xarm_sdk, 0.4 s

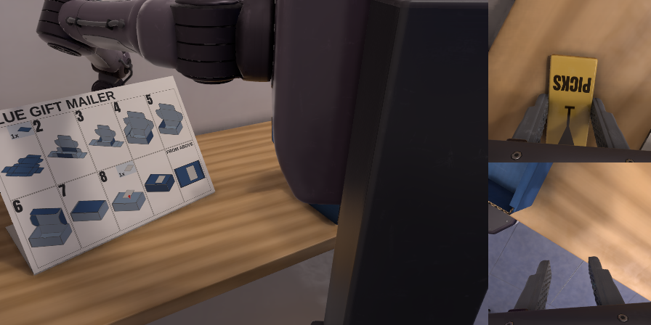R 421 -296 127, 0 0 -100, 94 -34 0, 40. L 504 542 14, 6 -4 -100, -50 -87 0, 45. Base. Camera -427 159 498, 89 4 -46, 5 -100 1
right.set_servo_cartesian([421.1, -295.6, 126.9, -179.9, 0.1, 69.8])
right.set_gripper_position(309)
left.set_servo_cartesian([504.1, 541.6, 14.0, 179.8, -4.2, -29.7])
left.set_gripper_position(344)
base.move(0.0, 0.0, 0.0)

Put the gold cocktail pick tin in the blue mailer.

right.set_servo_cartesian([421.1, -295.6, 126.9, -179.9, 0.0, 69.8])
left.set_servo_cartesian([503.1, 542.2, 34.2, 180.2, -3.9, -29.7])
left.set_gripper_position(314)
base.move(0.1, -0.1, 0.0)
